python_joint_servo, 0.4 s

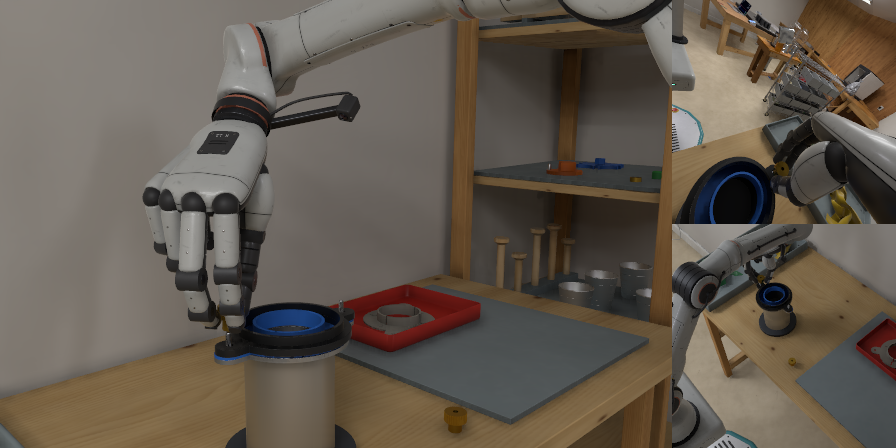R joints -10 35 69 -2 114 -154, 598 223 195, -2 3 -100, -55 83 4, 18, tips 21 46 177, 34 85 178, 9 86 178, -14 61 79, -31 59 72. Torso joints 505. Base. Camera 27 574 404, 74 -64 -18, -65 -76 0
arm.servo_j([-0.178, 0.613, 1.200, -0.035, 1.994, -2.695])
arm.gripper.move(0.018)
arm.move_thumb(0.021, 0.046, 0.177)
arm.move_index(0.034, 0.085, 0.178)
arm.move_middle(0.009, 0.086, 0.178)
arm.move_ring(-0.014, 0.061, 0.079)
arm.move_little(-0.031, 0.059, 0.072)
torso.move(0.505)
base.move(0.000, 0.000, 0.000)

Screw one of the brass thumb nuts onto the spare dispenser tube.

arm.servo_j([-0.184, 0.605, 1.226, -0.021, 1.967, -2.688])
arm.gripper.move(0.003)
arm.move_thumb(0.023, 0.059, 0.174)
arm.move_index(0.032, 0.077, 0.176)
arm.move_middle(0.008, 0.081, 0.175)
arm.move_ring(-0.014, 0.062, 0.079)
